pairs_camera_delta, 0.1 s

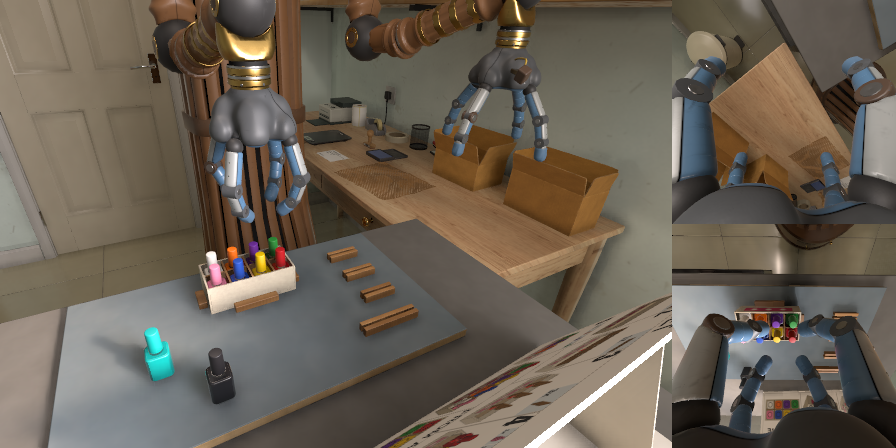R -126 -37 619, -2 88 48, 96 16 -24, 62, tips 0 -42 178, 40 0 178, 0 40 178, -40 0 178. L 330 -181 807, -3 88 48, -79 28 -55, 195, tips 0 110 179, 110 0 179, 0 -110 179, -110 0 179. Camera 445, 2 -87 -49

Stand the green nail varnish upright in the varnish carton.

R: position x=-17 y=+1 z=-13 rotation rx=+0.1 ry=+0.0 rz=+0.1 grip=+32 thumb thumb_x=+0 thumb_y=-18 thumb_z=+0 index index_x=+19 index_y=+0 index_z=+0 middle middle_x=+0 middle_y=+19 middle_z=+0 ring ring_x=-19 ring_y=+0 ring_z=+0 | L: position x=+0 y=+0 z=+0
